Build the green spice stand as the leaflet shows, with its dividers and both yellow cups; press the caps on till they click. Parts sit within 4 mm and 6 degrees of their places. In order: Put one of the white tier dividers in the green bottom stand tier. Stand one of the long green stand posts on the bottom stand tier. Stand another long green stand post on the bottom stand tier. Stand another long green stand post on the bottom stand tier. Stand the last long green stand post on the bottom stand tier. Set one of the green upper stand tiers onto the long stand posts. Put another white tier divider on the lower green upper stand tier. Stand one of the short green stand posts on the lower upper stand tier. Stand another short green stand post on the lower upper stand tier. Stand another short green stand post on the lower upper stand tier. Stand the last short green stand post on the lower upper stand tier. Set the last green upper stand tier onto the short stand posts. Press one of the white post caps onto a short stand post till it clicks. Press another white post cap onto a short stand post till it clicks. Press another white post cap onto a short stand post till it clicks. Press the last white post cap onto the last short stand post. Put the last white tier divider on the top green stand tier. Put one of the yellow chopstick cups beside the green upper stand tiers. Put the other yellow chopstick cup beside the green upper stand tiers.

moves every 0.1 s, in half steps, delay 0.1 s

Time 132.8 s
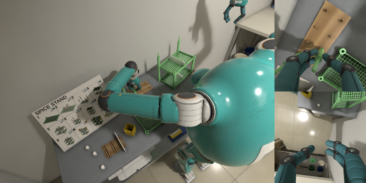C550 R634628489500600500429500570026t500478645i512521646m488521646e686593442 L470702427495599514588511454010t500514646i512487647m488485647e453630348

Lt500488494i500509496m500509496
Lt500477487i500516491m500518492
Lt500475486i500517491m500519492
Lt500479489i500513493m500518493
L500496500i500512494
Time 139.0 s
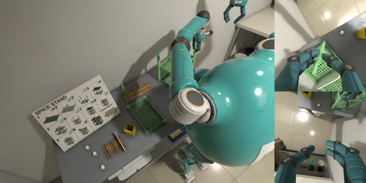C550 R634628489500600500429500570026t500478645i512521646m488521646e686593442 L581666478503599515500515401009t500513645i512490646m488483647e538611407

Lt500508501i500489501m500493500
Lt500511501i500486501m500492500
Lt500508501m500494500
Lt500503500i500496500m500501500
hold
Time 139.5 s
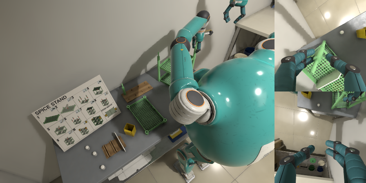C550 R633628489500600500429500570026t500478645i512521646m488521646e686593442 L581666478503599515500515401028t500522646i512478647m488476647e537611407

hold
Li500501500
L500494500
L500480500
L498458500500500502500
L498434500
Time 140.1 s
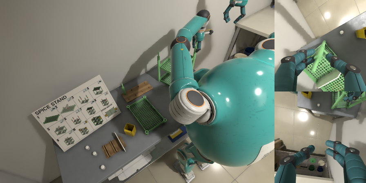C550 R633628489500600500429500570026t500478645i512521646m488521646e686593442 L581663478503599515499515401026t500522646i512479646m488479647e538609406

L488424499500496500500t500503500i500497500m500497500
L461428494498486498500
L434442484496476498500
L417462470496470500500i500499500
L408482456496468500500
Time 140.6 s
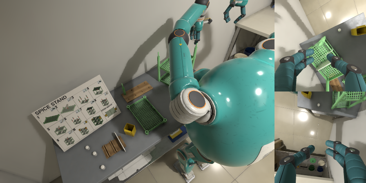C550 R634628489500600500429500570026t500478645i512521646m488521646e686593442 L571645475501599514512514402031t500525646i512476646m488476647e526599405

L405496449496468500500
L407502446496468500500
L409508446496470500500
L409514446496474500500e404518463
L409518446496476500500
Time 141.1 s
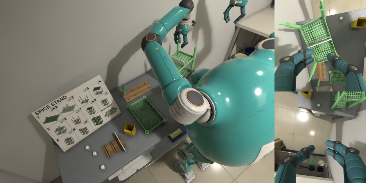C550 R633628489500600500429500570026t500478645i512521646m488521646e686593442 L548644463498599512538512408032t500525646i512476646m488476647e501599400

L409520448498476500500
L409522452498476500500
L409524454498476500500
L408526456498478500500
L406530459498478500500
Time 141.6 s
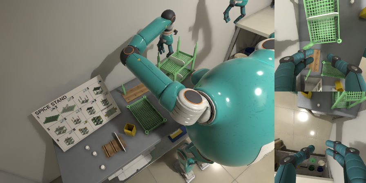C550 R633628489500600500429500570026t500478645i512521646m488521646e686593442 L522650449495599511558511420032t500525646i512476646m488476647e477604386

L406532461498480502500
L406532463498480502500
L406532467498482500500
L405534471498482500500
L403536475498482502500
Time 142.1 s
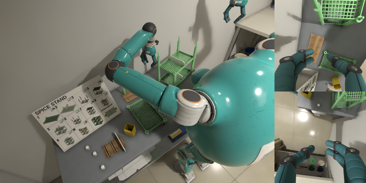C550 R634628489500600500429500570026t500478645i512521646m488521646e686593442 L493659438493599508574511433032t500525646i512476646m488476647e460610366

L403538477500482502500
L404540481500484502500
L404542485500484500500
L405544489500484500500
L409546492500486502500
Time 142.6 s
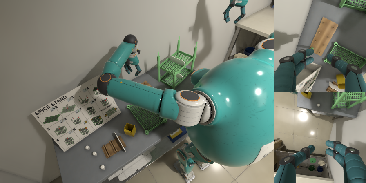C550 R633628489500600500429500570026t500478645i512521646m488521646e686593442 L467670432491599506584511446032t500525646i512476646m488476647e454615355

L415550498500488502500
L434548500500492502500
L462540502500496502500
L482526502
L494510503
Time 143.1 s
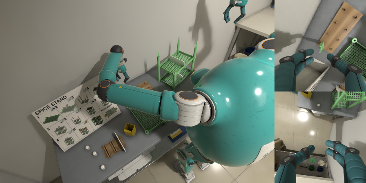C550 R633628489500600500429500570026t500478645i512521646m488521646e686593442 L449682432490599505587511453032t500525646i512476646m488476647e454620354

hold
hold
L500514498500498500500
L500530496
L502546498
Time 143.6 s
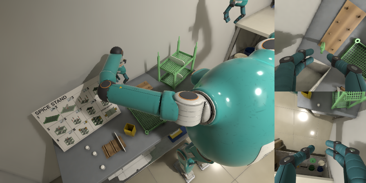C550 R634628489500600500429500570026t500478645i512521646m488521646e686593442 L449684432489599505588512453032t500525646i512476646m488476647e454621354

L502554500502500498500
L500556500
L500552500t500496500i500504500m500504500
L500544500t500495500i500505500m500505500
L500532500t500495500m500505500
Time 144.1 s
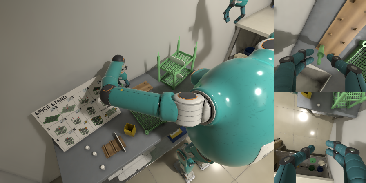C550 R633628489500600500429500570026t500478645i512521646m488521646e686593442 L449699432491599505588511454028t500523646i512478646m488478647e455629355

L500518500t500495500i500505500m500505500
Lt500495500i500505500m500505500
Lt500495500i500505500m500505500
Lt500495500i500505500m500505500
Lt500495500i500505500m500505500
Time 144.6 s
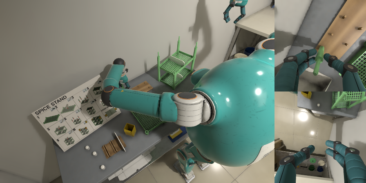C550 R634628489500600500429500570026t500478645i512521646m488521646e686593442 L449703432490599506588511454015t500516646i512484647m488484647e455630355

Lt500497500i500505500m500505500
Lt500495498i500504499m500504499
Lt500483491i500512494m500512494
Lt500472484i500520490m500520490
Lt500470482i500523488m500522488
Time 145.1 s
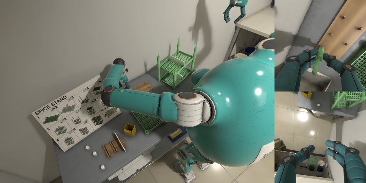C550 R633628489500600500429500570026t500478645i512521646m488521646e686593442 L449703432490599506588511454007t500512645i512488646m488489646e455630355

Lm500522489
hold
hold
L500486500t500473484
L502472500
L514458501
